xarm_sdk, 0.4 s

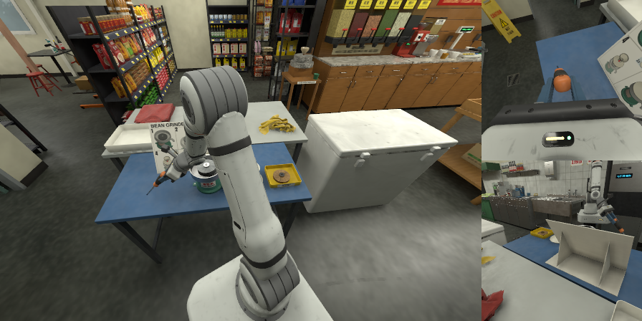R 592 175 1000, 44 63 -65, 83 -56 1, 32. Camera -4 110 1558, 64 -35 -68, -48 -88 0
arm.set_servo_cartesian([591.9, 174.7, 1000.4, 179.3, -49.8, 56.1])
arm.set_gripper_position(244)

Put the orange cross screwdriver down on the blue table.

arm.set_servo_cartesian([579.4, 192.3, 941.0, 179.5, -56.9, 54.1])
arm.set_gripper_position(178)
